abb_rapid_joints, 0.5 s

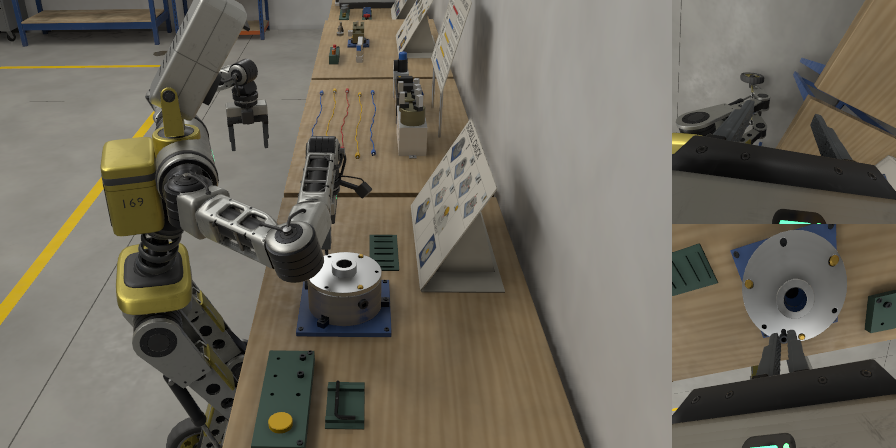R joints 90 61 -74 131 101 -102 88, 321 -214 158, 0 0 -100, -29 -96 0, 11. L joints 125 102 -101 139 -77 110 -53, 234 358 165, 0 0 -100, 100 -7 0, 80. Torso joints 404. Base. Camera 51 -1472 912, 20 85 -48, 97 -24 -2
T_ROB_R: MoveAbsJ [89.7,60.8,-73.8,130.7,100.5,-102.3,87.7], vmax, fine, tool0;
T_ROB_R: g_MoveTo 11.2;
T_ROB_L: MoveAbsJ [124.8,102.1,-101.1,139.5,-76.7,110.2,-53.4], vmax, fine, tool0;
T_ROB_L: g_MoveTo 80.1;
Set_torso [404.1];
Set_base [0.0,0.0,0.0];

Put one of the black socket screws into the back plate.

T_ROB_R: MoveAbsJ [89.2,53.1,-75.0,127.4,98.4,-101.6,91.8], vmax, fine, tool0;
T_ROB_R: g_MoveTo 0.0;
T_ROB_L: MoveAbsJ [124.8,102.2,-101.1,139.4,-76.7,110.2,-53.4], vmax, fine, tool0;
Set_base [0.1,0.0,0.0];
